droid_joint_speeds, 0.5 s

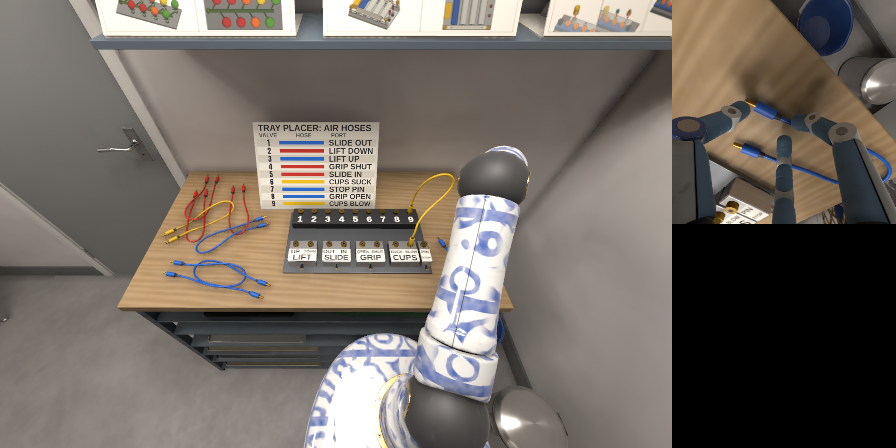R joints 15 51 -24 82 26 51 121, 541 -271 32, 3 1 -100, -98 -21 -3, 40, tips 0 -49 146, 15 9 147, -15 9 147. Torso joints 594. Base. Head 0 50. Camera 17 151 734, 64 0 -77, 0 -100 0

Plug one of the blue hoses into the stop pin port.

[0.03, 0.06, 0.03, -0.01, 0.02, -0.07, -0.06, 0.72, 0.000, 0.000, 0.000, 0.000, 0.000, 0.000, 0.000, 0.000, 0.000, 0.000, 0.000, 0.000, 0.000, 0.00, 0.00]
